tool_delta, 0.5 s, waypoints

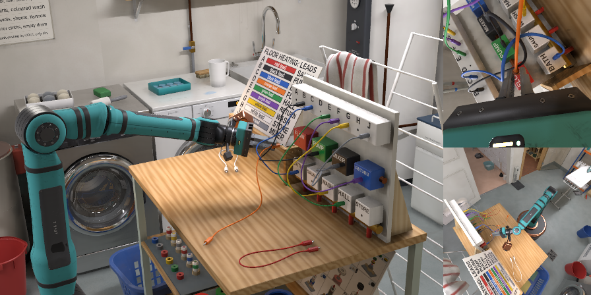R 136 733 1858, 97 20 -15, -14 94 31, 13. Camera 932, -2 37 93, 100 4 0

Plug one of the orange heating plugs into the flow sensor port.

R467505549500500500487
